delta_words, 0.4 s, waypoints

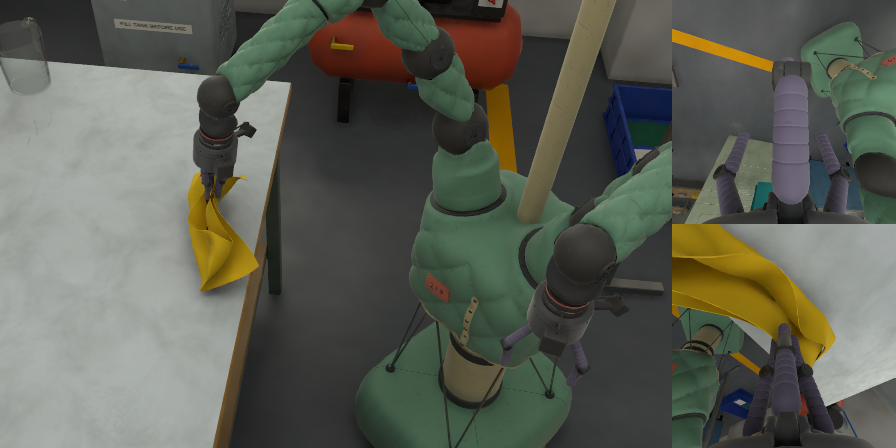R -206 1093 1088, -13 99 2, -99 -13 10, 9. L 350 982 640, 0 100 0, -64 0 77, 102. Camera 2027, 3 73 68, 100 -4 0

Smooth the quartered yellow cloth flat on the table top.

R left 24 up 3 away 1 tipnear 1 tipright 9 close 2 L left 1 tipaway 0
